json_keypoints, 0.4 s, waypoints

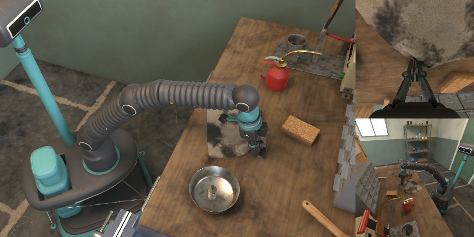R 559 -459 843, 17 -16 -97, 76 65 3, 2. Camera 135 -962 1804, 19 59 -78, 93 -37 -5
{"arm": {"points": [537.7, -439.0, 959.2, 550.3, -465.9, 842.4, 566.9, -451.6, 843.0]}}

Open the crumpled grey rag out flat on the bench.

{"arm": {"points": [521.0, -405.3, 1020.0, 546.4, -443.5, 908.4, 564.8, -427.4, 909.8]}}
